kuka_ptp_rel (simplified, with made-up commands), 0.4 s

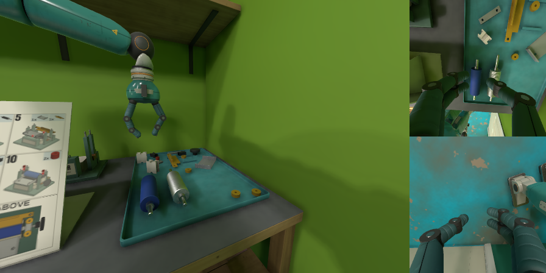R joints -1 34 -76 53 -31 -18 37, -83 -336 347, 0 0 -100, 34 94 0, 33, tips 0 -26 146, 12 24 147, -12 24 147. L joints 86 120 -77 115 -73 79 -4, 332 494 982, -1 1 -100, 94 -33 -2, 31, tips 0 25 145, 12 -23 147, -12 -23 147. Torso joints 450. Base. Head 46 11. Camera 170 67 1047, 68 70 -19, 72 -70 0

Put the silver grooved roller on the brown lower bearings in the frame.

R: GRIP(33.2)
L: PTP_REL {A1 -3.97, A2 -13.47, A3 0.87, A4 5.76, A5 -8.76, A6 -5.69, A7 18.26}
L: GRIP(30.5)
